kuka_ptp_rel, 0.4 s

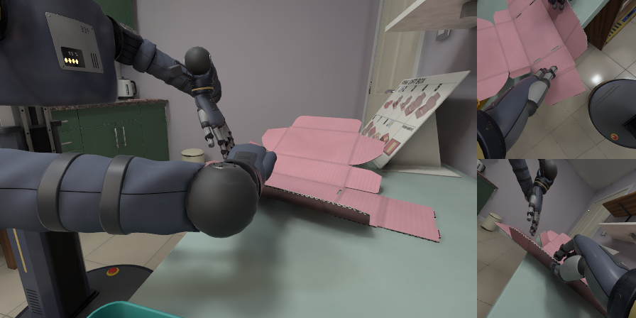R joints 42 32 -45 66 -49 71 88, 550 -88 841, -1 70 -72, -1 72 70, 5, tips 17 44 122, 19 57 125, 5 70 127, -12 71 121, -27 88 110. L joints 54 39 -64 127 60 -103 65, 366 113 866, -46 9 -88, -86 18 47, 30, tips 56 -104 75, 26 -143 97, 4 -154 102, -17 -145 97, -40 -123 85. Torso joints 654. Base. Camera 633 -507 1011, -22 94 -27, 97 23 1

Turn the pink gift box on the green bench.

R: PTP_REL {A1 -0.10, A2 -0.15, A3 -0.03, A4 -0.28, A5 -0.04, A6 0.05, A7 -0.30}
R: GRIP(0.0)
L: PTP_REL {A1 0.07, A2 1.73, A3 -0.35, A4 0.05, A5 0.76, A6 0.93, A7 -0.35}
L: GRIP(29.4)
SET_torso({t1 2.3})
